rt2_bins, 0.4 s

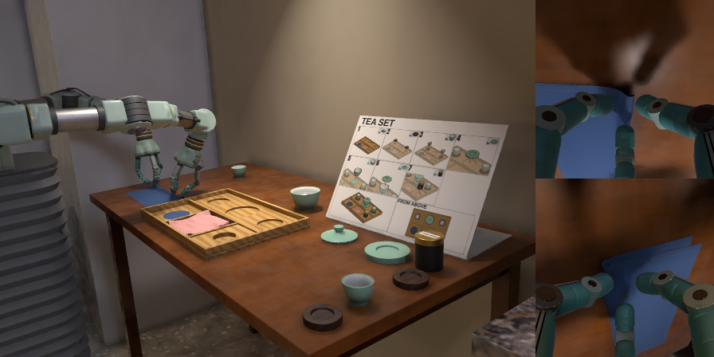R 579 -70 38, -37 21 -91, -76 49 42, 25, tips 0 -20 147, 18 10 147, -18 10 147. L 576 153 34, 0 -21 -98, 86 49 -11, 25, tips 0 20 146, 18 -10 147, -18 -10 147. Base. Camera -27 -1546 442, 53 81 -24, 82 -56 -7

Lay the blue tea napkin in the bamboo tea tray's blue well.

0 126 128 128 128 128 128 211 128 128 128 128 128 128 128 128 128 128 128 128 128 128 128 212 128 128 128 128 128 128 128 128 128 128 128 128
